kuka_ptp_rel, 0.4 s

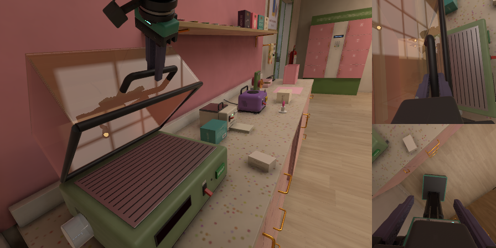R joints 133 10 -72 82 133 -115 89, 327 32 498, 0 0 -100, 0 -100 0, 80. L joints 147 10 98 90 71 71 30, 404 592 423, 59 15 -80, -59 -59 -55, 16. Torso joints 887. Camera -57 586 466, 92 -12 -38, -16 -98 -9

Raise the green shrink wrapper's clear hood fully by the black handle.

R: PTP_REL {A1 0.33, A2 1.12, A3 0.39, A4 1.54, A5 0.72, A6 0.17, A7 0.75}
L: PTP_REL {A1 0.86, A2 -1.42, A3 -0.40, A4 2.43, A5 -0.11, A6 -0.07, A7 -1.09}
L: GRIP(41.9)
